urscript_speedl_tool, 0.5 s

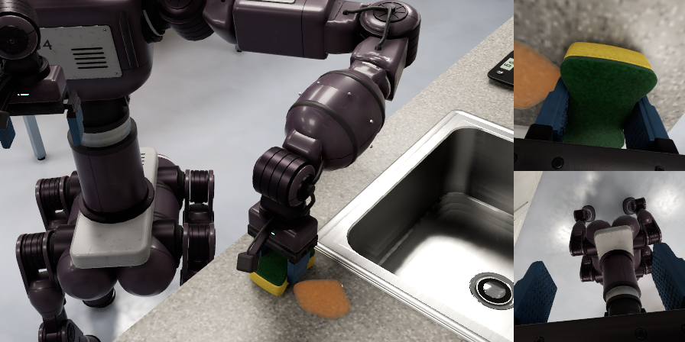R -332 523 736, 0 100 0, -100 0 -7, 94. L 31 701 633, 0 100 0, -75 0 66, 51. Camera 1633, -1 63 77, 100 1 0

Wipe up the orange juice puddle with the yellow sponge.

speedl(in_tool([0.000, 0.000, 0.000, 0.00, 0.00, 0.00]), a=5) # right
rq_move(0) # right
speedl(in_tool([-0.001, -0.034, -0.002, 0.00, 0.00, 0.00]), a=5) # left
rq_move(123) # left
